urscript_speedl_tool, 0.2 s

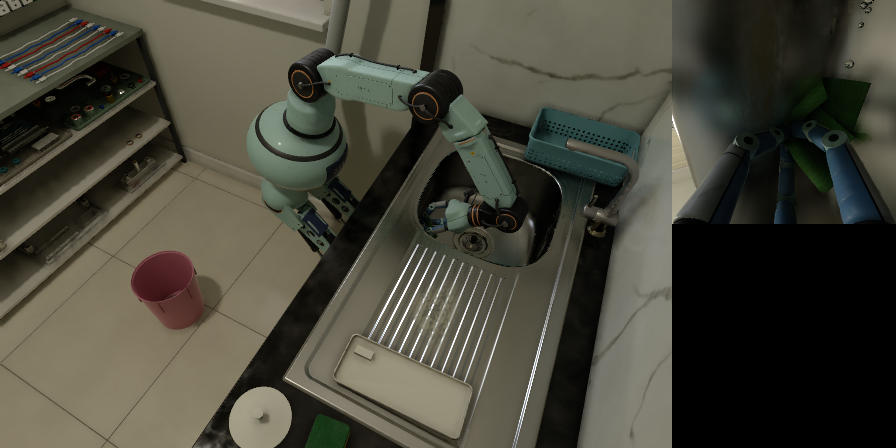R 245 970 829, -74 53 40, 23 77 -60, 5, tips 0 0 146, 9 12 147, -12 12 142. Base. Camera 1714, -1 77 64, 100 1 0

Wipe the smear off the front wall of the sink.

speedl(in_tool([0.007, -0.063, -0.026, 0.00, 0.00, 0.00]), a=5)
rq_move(230)
set_thumb([0.000, 0.000, 0.000])
set_index([0.000, 0.000, 0.000])
set_middle([0.000, 0.000, 0.000])
set_base([0.000, 0.000, 0.00])
